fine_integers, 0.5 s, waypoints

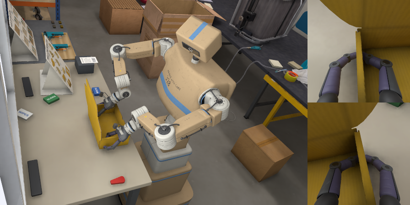R 477 -170 815, 72 -5 -69, -22 -96 -16, 4, tips 0 -2 141, 0 19 144. L 483 82 822, 73 -5 -68, -6 -100 1, 3, tips 0 11 141, 0 -8 143. Base. Camera 862 961 1942, -44 -64 -62, -89 41 21
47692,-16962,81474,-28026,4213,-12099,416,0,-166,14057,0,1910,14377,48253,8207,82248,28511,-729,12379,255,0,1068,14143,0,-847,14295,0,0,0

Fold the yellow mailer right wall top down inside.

47148,-16940,80572,-27886,3593,-12027,22,0,684,13604,0,-1140,13126,48091,8070,80820,28507,-736,12661,0,0,132,13793,0,1349,13196,44,39,-1
